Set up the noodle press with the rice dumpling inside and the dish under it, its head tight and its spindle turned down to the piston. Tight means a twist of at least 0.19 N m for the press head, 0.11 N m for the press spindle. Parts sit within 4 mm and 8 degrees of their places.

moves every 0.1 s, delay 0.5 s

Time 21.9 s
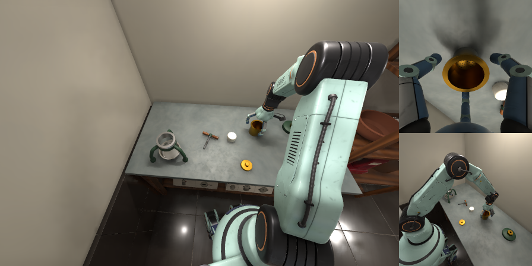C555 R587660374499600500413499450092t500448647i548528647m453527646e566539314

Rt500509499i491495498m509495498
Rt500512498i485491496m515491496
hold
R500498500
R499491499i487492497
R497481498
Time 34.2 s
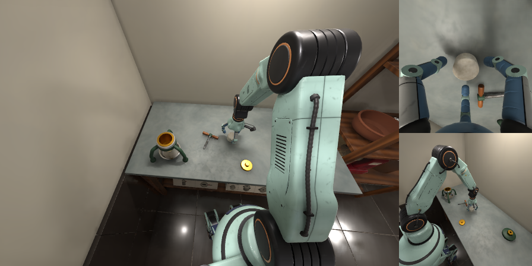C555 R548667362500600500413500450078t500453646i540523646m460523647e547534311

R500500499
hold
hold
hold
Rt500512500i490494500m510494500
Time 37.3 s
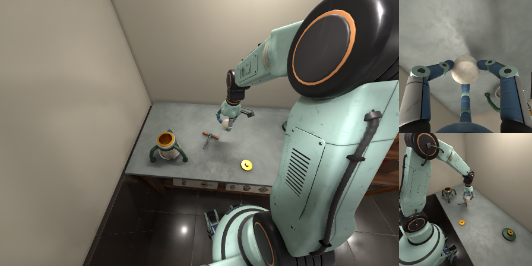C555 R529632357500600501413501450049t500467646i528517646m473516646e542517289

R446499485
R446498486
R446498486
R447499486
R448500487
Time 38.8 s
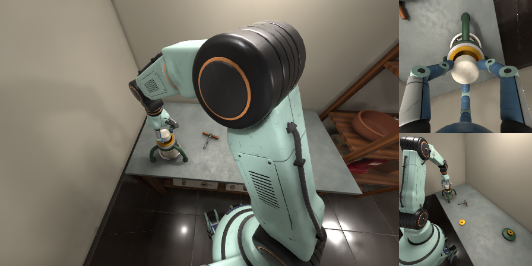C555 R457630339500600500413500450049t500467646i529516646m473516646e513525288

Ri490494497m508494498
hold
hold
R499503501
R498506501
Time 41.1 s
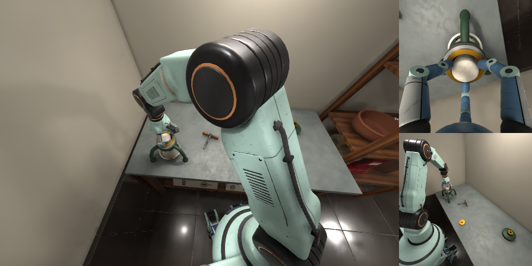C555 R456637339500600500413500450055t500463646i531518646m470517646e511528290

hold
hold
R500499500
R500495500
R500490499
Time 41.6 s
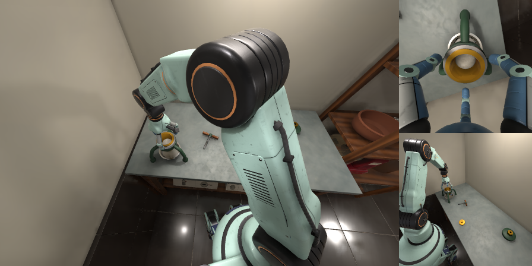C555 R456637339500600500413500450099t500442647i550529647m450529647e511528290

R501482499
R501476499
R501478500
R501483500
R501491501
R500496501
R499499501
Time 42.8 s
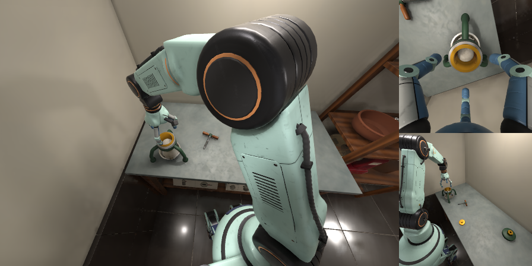C555 R457625339500600500413500450099t500442647i550529647m450529647e515524287

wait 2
R507501499t500508500i495497500m504497500
R517503497t500514500i490494500m510494500
R531507494t500512500i490494500m510494500
R542511491t500510500i490494500m510494500
R547512490t500511500i490494500m510494500
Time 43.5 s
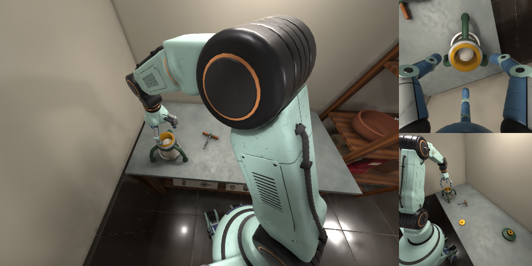C555 R457625339500600500413500450099t500442647i550529647m450529647e515524287

R549513489t500511500i490494500m511494500
R549514490t500503500i493496500m507496500
R548515491t500504499i494497499m506497499
R549515491t500504500i496498500m504498500
R552515490t500503499i497498499m504498499
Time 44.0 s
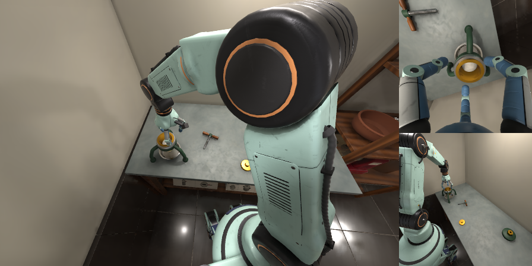C555 R472629336500600500413500450071t500458647i538522647m462522647e524518283

R551515489t500506499i493496498m508496498
R549515490t500501500i498499500m502499500
R548516490t500504500i495497499m505497499
R547516490t500498501i502501501m497502501
R550517489
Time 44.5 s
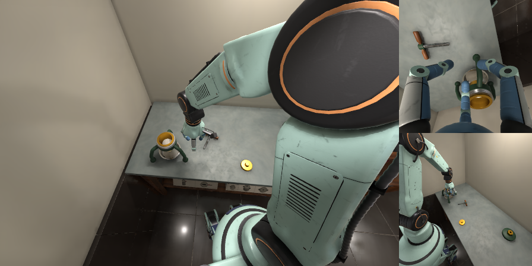C555 R499637331499600500413499450048t500468646i528516646m472516647e535513278

R550517488i503502501m496502501
R550516490
R548515493
R547515493
R545515491
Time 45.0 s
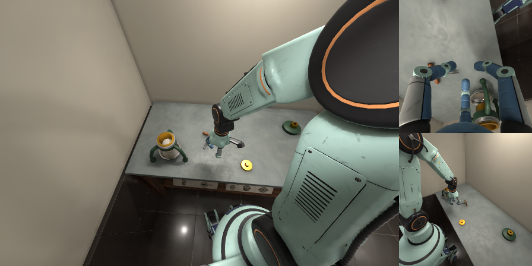C555 R526645325499600500413499450041t500470646i524514646m476514646e542512277

R538514492
R530514494
R517509497
R506504499
hold
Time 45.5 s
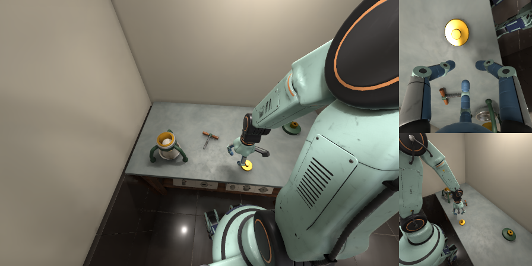C555 R552654320499600500413499450045t500469647i526515646m474515647e550514282

R501500500
R501500500
hold
hold
hold
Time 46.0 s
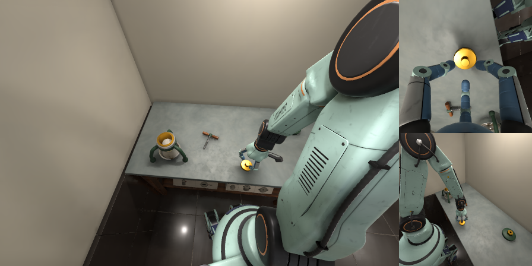C555 R562659318500600500413500450045t500469647i526515646m473515647e553516286

R502508500
R503516499
R502521500
R501521500
R500514500
R500506500
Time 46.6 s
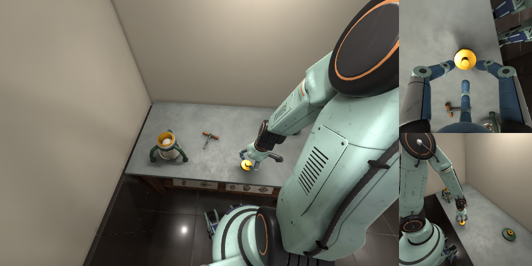C555 R563659318500600500413500450045t500469647i526515646m473515647e554516288

R499501500
hold
hold
R500501500
hold
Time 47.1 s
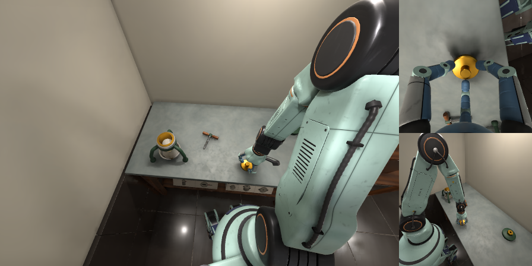C555 R564668317500600500413500450045t500469647i526515646m473515647e555522296

hold
hold
Rt500512500i490494500m510494500
hold
Rt500513500i490494500m511494500
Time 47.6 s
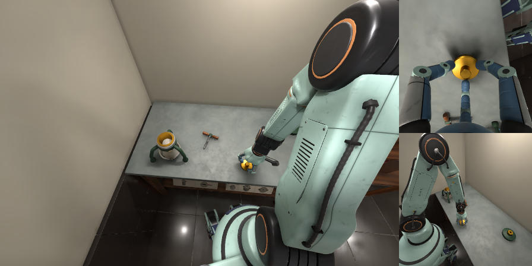C555 R563669318500600500413500450045t500469647i526515646m473515647e555522297

Rt500508500i492496500m508495500
Rt500505498i494497497m506496497
Rt500508495i489494493m513493492
R500500500t500510494i487492492m515491491
Ri488493493m514492492
R500494500
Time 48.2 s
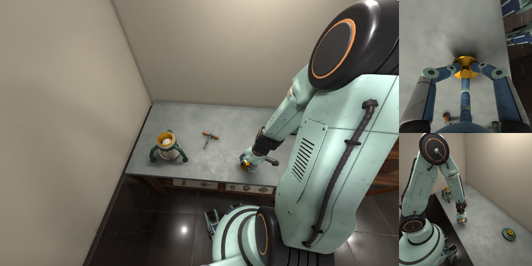C555 R563669318500600500413500450020t500483647i515509647m484510648e555522297

R500487500
R498475499
R495461499t500510495i487494493m514491491
R493457499t500512494i485493492m516490490
R493464500t500513493i483492490m518489488
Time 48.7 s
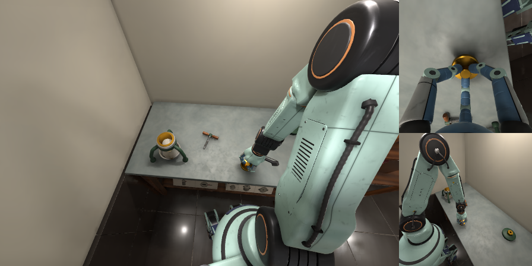C555 R563668318500600500413500450017t500484646i514507645m485509646e555522296

R495476502t500514492i482491489m519488488
R498489502
hold
R500499500
hold
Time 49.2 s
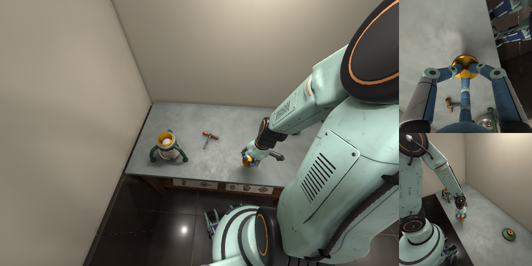C555 R561651318500600500413500450016t500484645i514507645m485509646e551512277

R498494500
R496484501
R488474503
R476466504
R465467506
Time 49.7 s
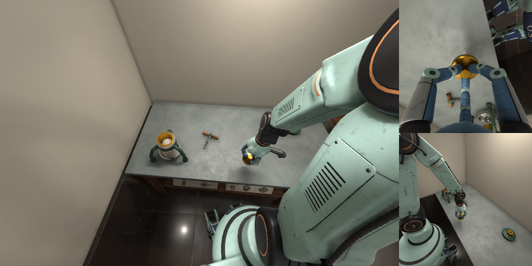C555 R560648318500600500413500450016t500485645i514507645m485509646e550511274

R459473508
R454481510
R448488511t500513493i482492489
R446494511
R446497511
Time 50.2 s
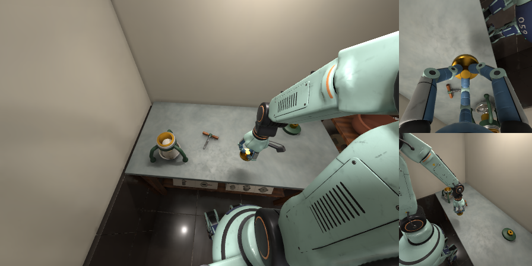C555 R550635320501600500413501450016t500485645i514507645m485509646e548507261

R447498510
R447499510
R446500510
R447499510
R448499511
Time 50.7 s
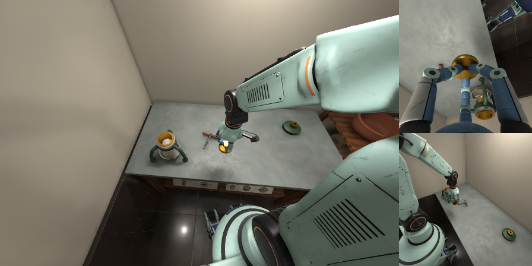C555 R523629325501600500413501450016t500485645i514507645m485508646e545508264

R448500511i482493490m520488487
R448500512
R448500512
R448501511
R450502510
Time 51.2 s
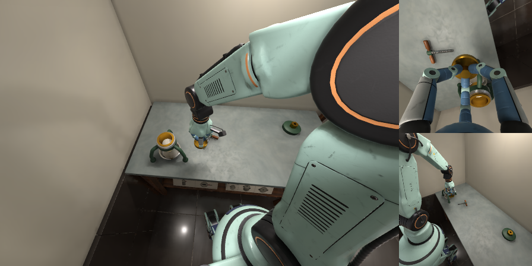C555 R495628330501600500413501450016t500485645i514507645m485508646e535512275

R456503509
R465505508
R477505505
R490502502
R498500501
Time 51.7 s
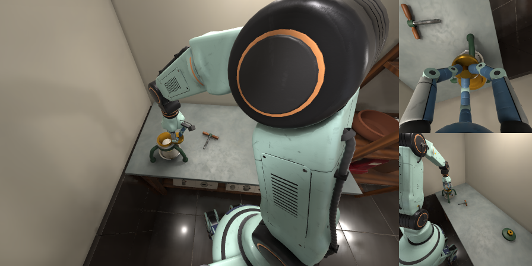C555 R468629336501600500413501450016t500485645i513507645m485508646e520521285

hold
R500500500
hold
hold
R500499500
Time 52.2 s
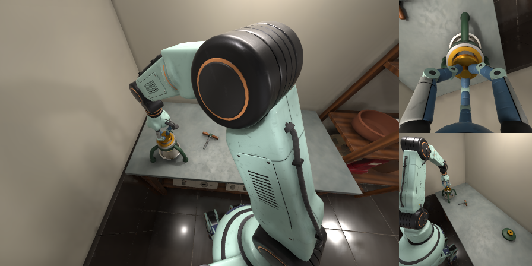C555 R457631339500600500413500450016t500485645i513507645m485508646e513526288

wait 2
R501502500
R502506500
R502510500
R500511500
R500511499
R500510499i482494490
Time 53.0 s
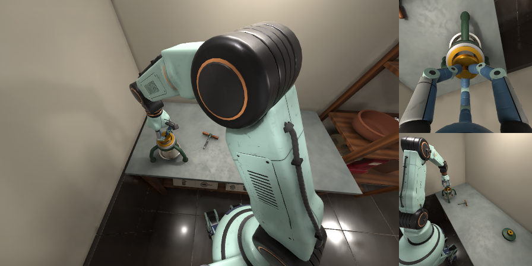C555 R457632339500600500413500450016t500485645i513507645m485508646e513526288

R500510499
R501509500
hold
R500500500
hold
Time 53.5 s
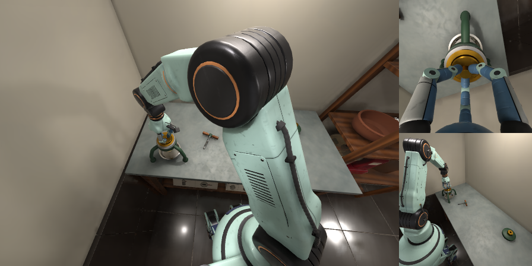C555 R457638339500600500413500450016t500485645i513507645m485508646e511528290

hold
R500500500t500510495i486495493m516490490
Rt500503498i495498498m506497497
Rt500499500i501501500m499501500
R500499500t500497500i503502500m498501500
Rm498501500
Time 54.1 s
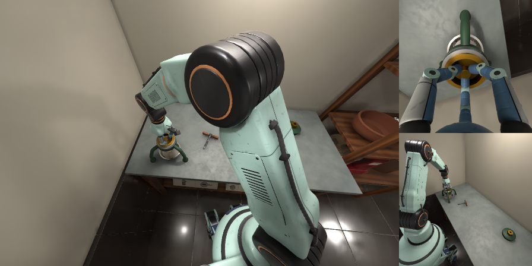C555 R457641339500600500413500450016t500485645i513508645m485508646e510529291

hold
R500499500
R500492501m499501500
R500483501m499501500
R500476500t500498501i502501501
R500475500t500497501m499501500
R500483500i502501501
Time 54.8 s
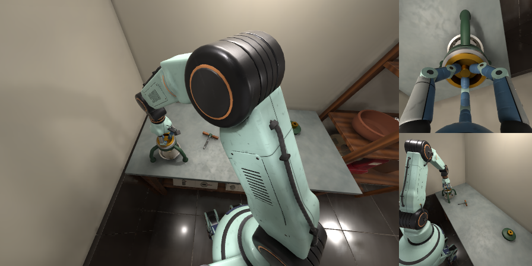C555 R457641339500600500413500450021t500481645i515509645m482509646e511529291

R500493500t500498501i502501501
hold
hold
hold
hold
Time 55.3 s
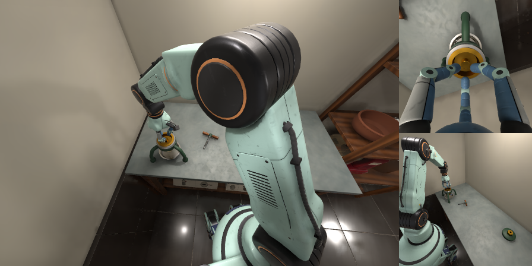C555 R457631339500600500413500450025t500479646i517510646m481511646e514525288

hold
R508499502t500488500i511506500m490506500
R518499504t500476500i521512500m480512500
R532501508t500467500i529517500m471517500
R543504511t500464499i532519500m468519500
R548506512t500473499i525515499m475515499
R550507512m485509499
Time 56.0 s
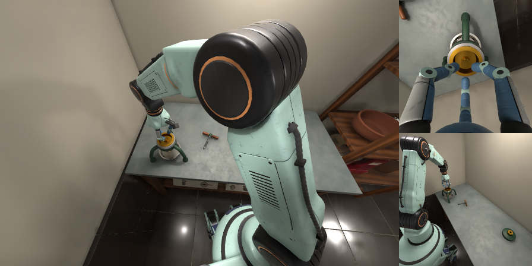C555 R459630339500600500413500450033t500475647i521512647m479512646e515525288

R552508513i506503499
R553507513m498501500
R554508513
R552509513
R552509512
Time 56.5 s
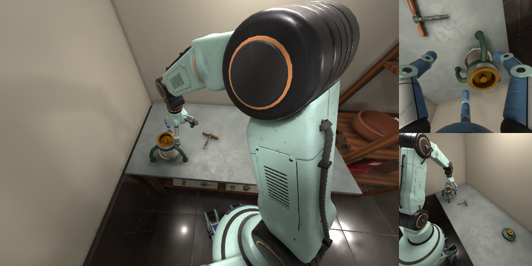C555 R481632345499600500413499450124t500429647i560535647m440535647e525520288

R550508511
R552509509
R553509508
R552509509
R552509510
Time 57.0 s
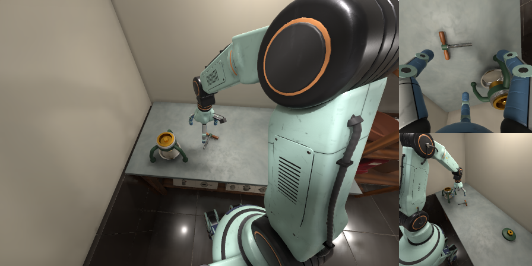C555 R509637352499600500413499450128t500428646i562536646m438536646e535519289

R552508511
R552506511
R552506512
R552506513
R552507514
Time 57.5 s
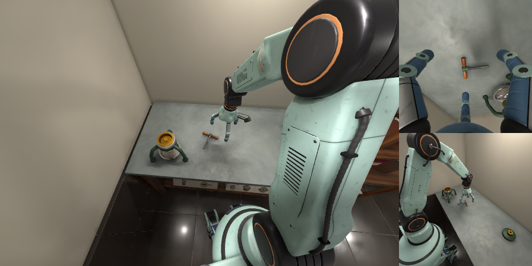C555 R538642357499600500414499450128t500428646i562536646m438536646e544520293

R551507513
R551507512
R552508511
R553509512
R554510512
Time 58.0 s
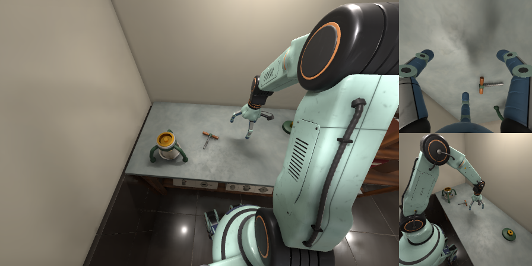C555 R566645364499600500413499450128t500428646i562536646m438536647e555524300

R555509512
R555507512
R555506511
R554506510
R553508511
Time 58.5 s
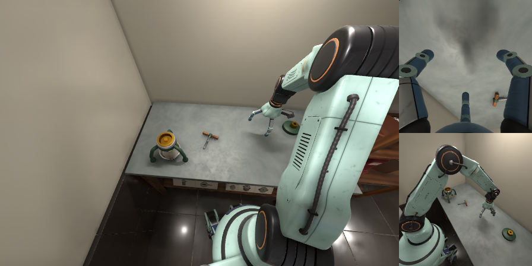C555 R595650370499600500413499450128t500428646i562536646m438536646e568533308

R552509511
R551509509
R548507508
R540507508
R530507507
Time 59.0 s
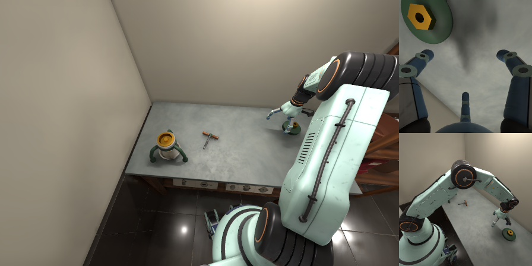C555 R624653376499600500414499450128t500428646i562536646m438536647e584546314

R517505504
R506503502
hold
R499501500
R499501500
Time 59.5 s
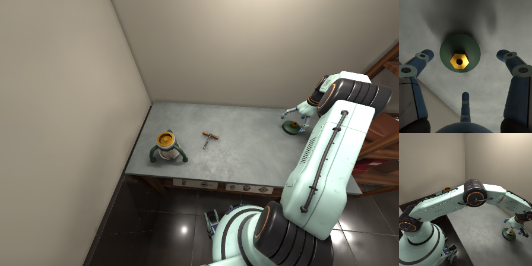C555 R648657381499600500413499450128t500428646i562536646m438536647e598564317

hold
R500501501
hold
hold
hold
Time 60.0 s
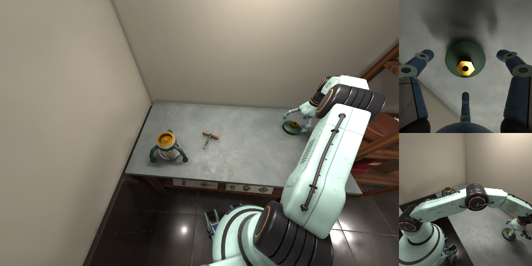C555 R649658381500600500413500450128t500428646i562536646m438536647e599565317

R499505500
R499512501
R499520501
R499524501
R500523501
R501520501
R501512500
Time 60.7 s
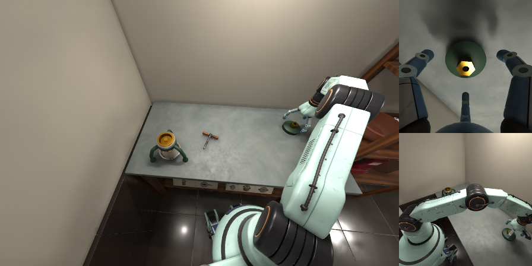C555 R649660382500600500413500450128t500428646i562536646m438536647e599567318

hold
hold
hold
R499500500
hold
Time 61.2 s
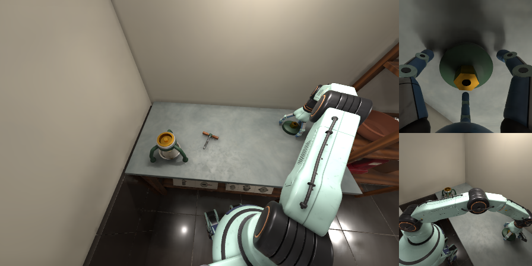C555 R649672382500600500413500450128t500428646i562536646m438536647e600574319

hold
hold
Rt500514500i489494500m510494500
hold
Ri489494500m510494500
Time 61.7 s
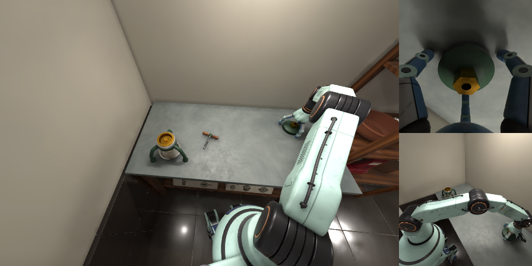C555 R649672382500600500413500450128t500428646i562536646m438536647e600573319

Rt500504500i491495500m510494500
Rt500492500i500500501m504497500
Rt500496501i494497501m505497501
Rt500508501i482489499m517490499
Rt500522500i469482496m529484496
Rt500522499i466481494m532482494
hold
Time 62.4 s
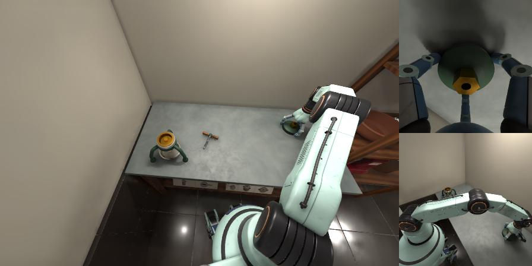C555 R649672382500600500413500450103t500439647i552530646m450529646e600573319

R500496500m532483494
R500489500
R495475500t500521499i467483494m532485494
R488458498
R485452498
R487460497
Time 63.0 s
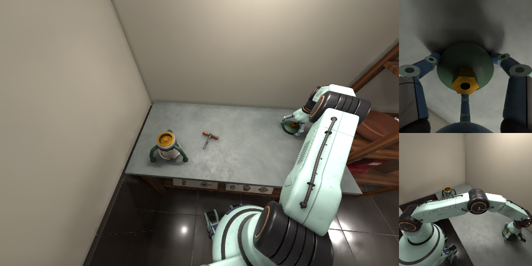C555 R648672382500600500413500450099t500440647i550528647m451526647e600573319

R492475497
R496489499
hold
R500498500
hold
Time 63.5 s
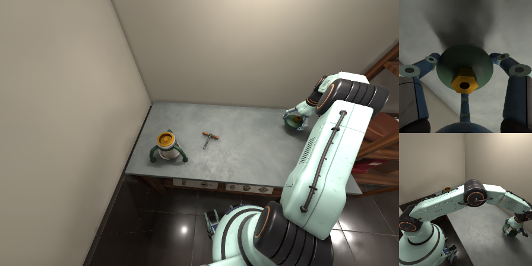C555 R643654381500600500413500450099t500440647i550527647m451526647e595559316

hold
hold
R499498499
hold
Rm533486494
hold
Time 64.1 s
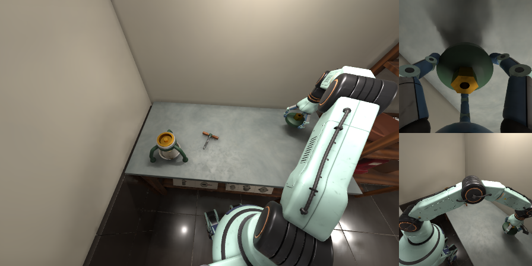C555 R642652381500600500413500450099t500440647i550528647m451526647e594557316

hold
R495488498
R488478495
R477468492
R468463490
R461464488
R456471487
R450482487
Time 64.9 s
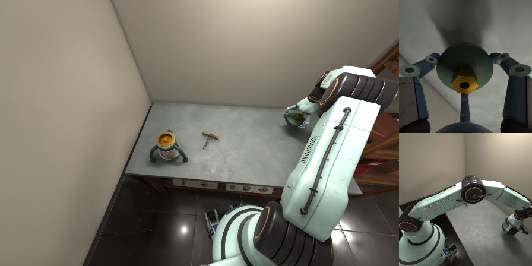C555 R641649380500600500413500450099t500440647i550527647m452526647e592553314

R447490488
R446495489
R447497490
R448498490
R448498489i466484494m533487494
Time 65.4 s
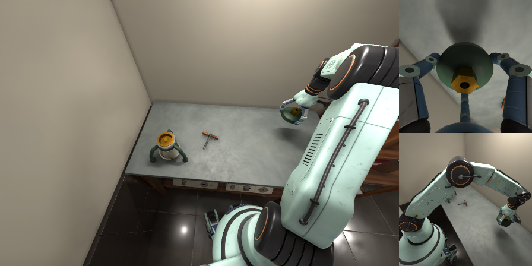C555 R621633374500600501413501450099t500440647i551527647m452526647e577534306

R448497490
R447496492
R446497491
R445498489
R445498488
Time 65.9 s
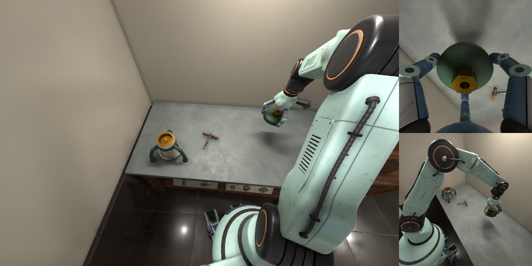C555 R593632368501600500413501450099t500440647i551527647m452526647e563524298

R447498488
R448498488
R449498488
R448498489
R447498490
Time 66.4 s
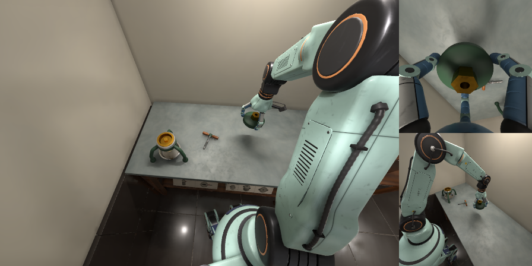C555 R563632363501600500413501450099t500440647i550528647m452526647e551519292

R447498490
R447498488
R448498488
R450497488
R451497487
